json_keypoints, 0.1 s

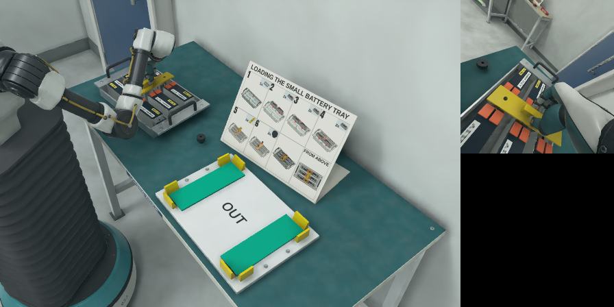R 488 -239 104, 0 1 -100, 36 93 1, 12, tips 15 33 124, 21 59 126, 4 60 125, -13 59 122, -27 55 109. Base. Camera -699 -1105 1104, 65 29 -70, 40 -92 -1
{"arm": {"points": [487.4, -239.8, 224.3, 481.9, -254.0, 104.2, 493.2, -224.3, 104.4], "thumb": [15.4, 32.6, 124.3], "index": [21.3, 59.2, 126.1], "middle": [3.7, 59.7, 125.4], "ring": [-12.7, 59.3, 121.9], "little": [-27.1, 55.2, 109.2]}, "base": [0.0, 0.0, 0.000]}

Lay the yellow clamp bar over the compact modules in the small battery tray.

{"arm": {"points": [487.9, -240.9, 222.4, 483.6, -247.6, 102.3, 490.9, -229.0, 102.7], "thumb": [15.6, 43.5, 120.8], "index": [20.3, 51.7, 123.5], "middle": [3.8, 57.3, 124.5], "ring": [-12.6, 58.1, 121.5], "little": [-27.2, 55.1, 109.3]}, "base": [0.1, 0.0, 0.000]}
